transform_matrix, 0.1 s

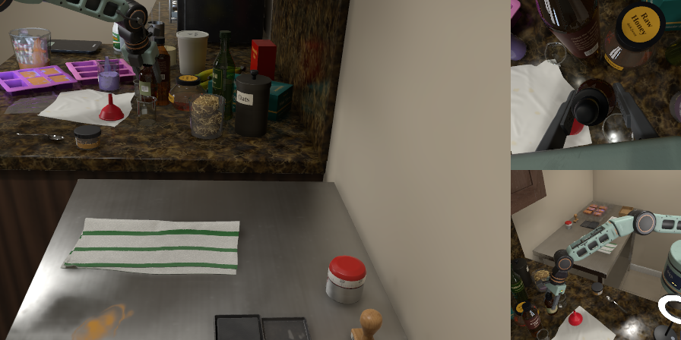R 886 3 116, 43 20 -88, 42 -91 0, 51. Camera -46 -1138 576, 70 55 -45, 64 -77 6
matrix: 0.797 0.421 0.432 0.886 0.370 -0.907 0.201 0.003 0.477 -0.001 -0.879 0.116; gripper: 0.051

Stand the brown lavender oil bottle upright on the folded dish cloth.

matrix: 0.804 0.405 0.435 0.875 0.356 -0.914 0.194 -0.010 0.476 -0.001 -0.879 0.181; gripper: 0.041
